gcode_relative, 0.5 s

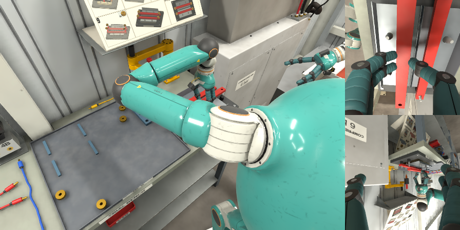R 398 -284 151, 26 79 -56, -95 31 0, 126, tips 0 -75 146, 12 74 147, -12 74 147. L 406 134 92, -3 -2 -100, 92 38 -3, 18, tips 0 19 145, 12 -17 147, -12 -17 146. Base. Camera -146 431 683, 64 -20 -74, -29 -96 0

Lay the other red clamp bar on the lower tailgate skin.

T2 G91 G1 X3.7 Y-9.8 Z-3.8 A0.0 B0.0 C0.0 S3.2
